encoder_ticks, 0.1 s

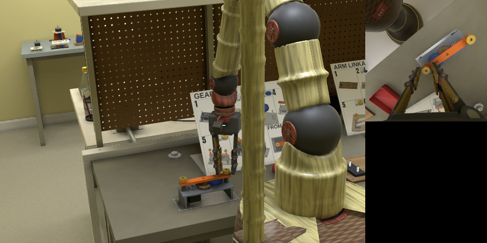R joints 2 21 12 126 0 21 40, 453 -15 101, -1 0 -100, 67 74 -1, 32. Torso joints 245. Base. Camera -763 663 783, 86 -38 -35, -42 -91 -5
2073,2282,2183,3487,2053,2291,2500,32,245,0,0,2048

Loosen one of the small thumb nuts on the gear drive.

2073,2280,2189,3482,2049,2297,2840,32,245,0,0,2048
